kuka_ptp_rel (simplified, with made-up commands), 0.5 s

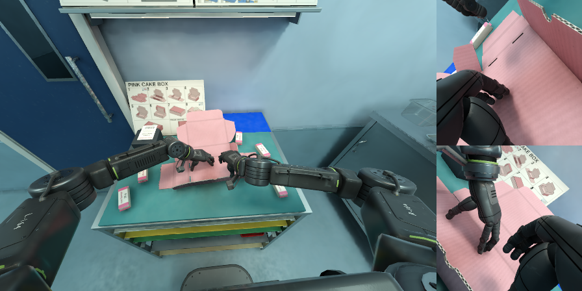R joints 56 47 -80 127 16 -62 65, 476 -65 968, 26 12 -96, 87 40 29, 58, tips 10 -7 102, 18 63 105, 3 63 105, -10 64 102, -23 65 92. L joints 65 30 -86 83 85 -43 -32, 543 32 884, 9 0 -100, -24 97 -2, 81, tips 13 11 103, 18 -88 105, 4 -91 105, -10 -90 102, -23 -88 86. Torso joints 780. Base. Head -5 46. Camera 131 -6 1451, 69 -6 -72, -9 -100 0

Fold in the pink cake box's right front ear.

R: PTP_REL {A1 0.06, A2 0.03, A3 0.02, A4 0.24, A5 0.04, A6 -0.13, A7 -0.50}
R: GRIP(36.1)
R: SET_thumb({thumb_x 2.2, thumb_y 11.2, thumb_z 0.3})
L: GRIP(72.4)
L: SET_thumb({thumb_x -0.2, thumb_y -1.6, thumb_z 0.0})
L: SET_index({index_x -1.0, index_y 0.3, index_z -0.6})
L: SET_middle({middle_x -1.3, middle_y 1.3, middle_z 0.3})
